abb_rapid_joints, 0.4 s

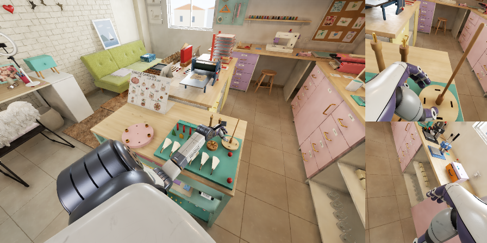R joints 102 40 -82 118 -112 102 -90, 514 -137 423, 0 0 -100, 96 -29 0, 96, tips 15 -12 123, 21 106 124, 4 106 125, -13 107 122, -28 104 102. L joints 14 12 8 86 18 -46 50, 660 322 100, 50 -50 -71, -70 -71 0, 46, tips 15 -16 124, 24 -77 125, 6 -77 125, -10 -41 66, -21 -39 60. Torso joints 821. Head 51 42. Camera 103 65 719, 47 58 -67, 77 -63 0
T_ROB_R: MoveAbsJ [102.0,39.8,-82.0,118.2,-112.1,101.8,-89.7], vmax, fine, tool0;
T_ROB_R: g_MoveTo 96.0;
T_ROB_R: Set_thumb [15.0,-11.9,123.1];
T_ROB_R: Set_index [21.1,105.6,124.2];
T_ROB_R: Set_middle [4.0,106.2,125.3];
T_ROB_R: Set_ring [-12.5,106.7,121.6];
T_ROB_R: Set_little [-28.1,104.4,102.2];
T_ROB_L: MoveAbsJ [13.7,12.5,7.9,86.0,18.1,-46.2,49.9], vmax, fine, tool0;
T_ROB_L: g_MoveTo 45.8;
T_ROB_L: Set_thumb [14.9,-16.2,124.2];
T_ROB_L: Set_index [23.6,-76.9,125.1];
T_ROB_L: Set_middle [6.1,-77.2,125.1];
T_ROB_L: Set_ring [-10.2,-40.7,65.8];
T_ROB_L: Set_little [-21.5,-38.8,59.8];
Set_torso [821.0];
Set_head [50.8,42.0];

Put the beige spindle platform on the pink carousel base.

T_ROB_R: MoveAbsJ [102.0,39.8,-82.0,118.2,-112.0,101.8,-89.7], vmax, fine, tool0;
T_ROB_L: MoveAbsJ [16.8,12.6,3.1,77.4,16.8,-39.8,52.5], vmax, fine, tool0;
T_ROB_L: g_MoveTo 45.3;
T_ROB_L: Set_thumb [15.0,-16.8,124.3];
T_ROB_L: Set_index [23.6,-76.8,125.1];
T_ROB_L: Set_middle [6.1,-77.0,125.1];
T_ROB_L: Set_ring [-10.3,-40.6,65.0];
T_ROB_L: Set_little [-21.0,-39.0,59.5];
